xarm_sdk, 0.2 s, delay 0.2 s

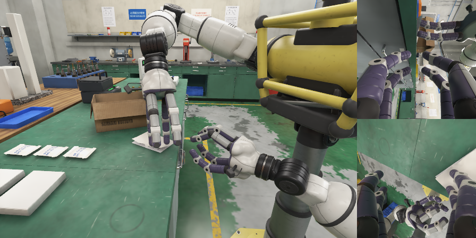R 582 -84 77, 4 46 -88, -7 -88 -47, 202, tips 29 -117 235, 29 117 234, -29 117 234, -29 -116 235. L 417 -152 1, 59 -81 0, 0 0 100, 33, tips 29 29 235, 29 -29 234, -29 -30 235, -29 30 235. Camera 698 477 376, -27 -89 -36, -96 29 1
right.set_servo_cartesian([582.4, -83.8, 77.3, -152.2, 0.1, -4.6])
right.set_gripper_position(850)
right.move_thumb(29.5, -116.7, 234.6)
right.move_index(29.5, 116.6, 234.5)
right.move_middle(-29.5, 116.6, 234.5)
right.move_ring(-29.5, -116.5, 234.7)
left.set_servo_cartesian([416.5, -152.0, 0.9, 89.8, 0.0, 35.8])
left.set_gripper_position(140)
left.move_thumb(29.2, 29.5, 234.7)
left.move_index(29.5, -29.4, 234.5)
left.move_middle(-29.5, -29.6, 234.8)
left.move_ring(-29.5, 29.7, 234.7)

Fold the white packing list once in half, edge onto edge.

right.set_servo_cartesian([551.0, -89.5, 76.6, -151.9, 0.1, 8.4])
right.move_thumb(29.5, -116.6, 234.7)
right.move_index(29.5, 116.4, 234.5)
right.move_middle(-29.5, 117.0, 234.2)
right.move_ring(-29.5, -116.3, 234.7)
left.set_servo_cartesian([416.7, -152.4, 0.7, 89.8, 0.0, 35.8])
left.move_thumb(29.2, 28.6, 234.6)
left.move_index(29.5, -28.7, 234.4)
left.move_middle(-29.5, -28.9, 234.7)
